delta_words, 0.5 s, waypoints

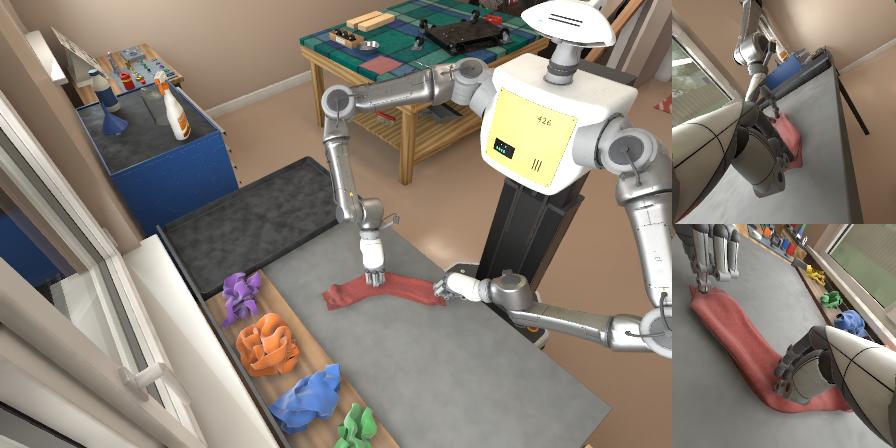R 62 1042 759, 1 100 0, 2 0 -100, 5, tips 17 40 134, 25 61 135, 7 62 135, -11 58 132. L 259 1046 692, -36 92 18, 82 40 -41, 0, tips 22 -48 87, 20 -46 132, 7 -47 80, -10 -43 71. Base. Camera 1061, -5 72 70, 100 7 0

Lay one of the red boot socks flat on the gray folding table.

R down 1 tipaway 0 open 1t500500500i500501500m500501500r500500500 L right 1 up 6 near 1t500500500i501505498r500501500 B500500500
